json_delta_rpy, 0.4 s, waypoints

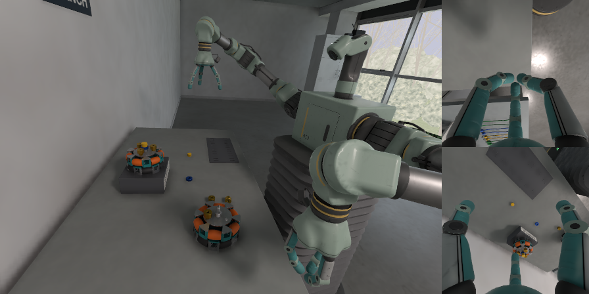R 450 -410 365, 0 0 -100, 0 100 0, 142, tips 0 -82 147, 71 41 147, -71 41 147. L 416 395 129, 0 0 -100, -97 -24 0, 7, tips 0 12 147, 10 -5 146, -10 -6 147. Base. Camera 690 606 513, -30 -86 -41, -95 30 7

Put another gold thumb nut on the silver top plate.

{"right": {"position": {"x": -0.1, "y": -0.9, "z": -0.1}, "rotation": {"roll": 0.3, "pitch": 0.1, "yaw": 0.0}}, "left": {"position": {"x": 0.1, "y": -0.9, "z": -0.1}, "rotation": {"roll": 0.1, "pitch": 0.0, "yaw": 0.0}, "thumb": {"thumb_x": 0.0, "thumb_y": 0.1, "thumb_z": -0.3}, "index": {"index_x": -0.4, "index_y": 0.1, "index_z": -0.2}, "middle": {"middle_x": -0.4, "middle_y": -0.6, "middle_z": 0.2}}, "base": {"forward": 0.7, "left": -0.3, "turn_left": 6.6}}
